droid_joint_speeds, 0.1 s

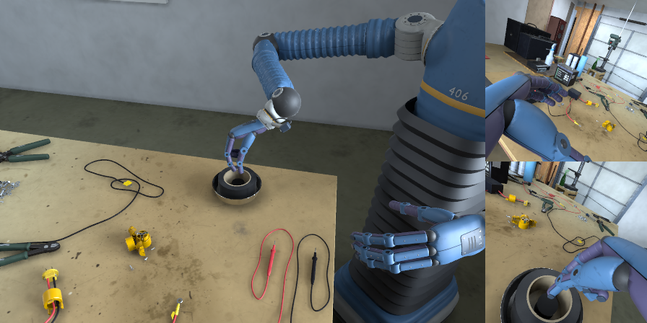R joints 72 55 -78 121 -152 82 -72, 725 -232 96, 35 20 -91, 81 -55 19, 0, tips 17 31 144, 15 51 142, 6 35 80, -9 32 71. L joints 33 40 -8 118 61 -59 69, 730 241 293, 27 -87 -40, -96 -25 -12, 116, tips 15 27 139, 23 -111 142, 6 -111 142, -11 -111 137. Torso joints 433. Camera 1155 482 749, -42 -68 -60, -85 53 0

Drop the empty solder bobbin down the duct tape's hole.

[0.17, 0.11, 0.14, 0.18, 0.26, 0.16, -0.10, 0.93, 0.001, -0.040, 0.000, 0.001, 0.041, 0.005, 0.000, 0.000, 0.000, 0.000, 0.000, 0.000, 0.00, 0.00, 0.00, 0.00, 0.00, 0.00, 0.00, 0.00, 0.000, 0.000, 0.000, 0.000, 0.000, 0.000, 0.000, 0.000, 0.000, 0.000, 0.000, 0.000, 0.000]
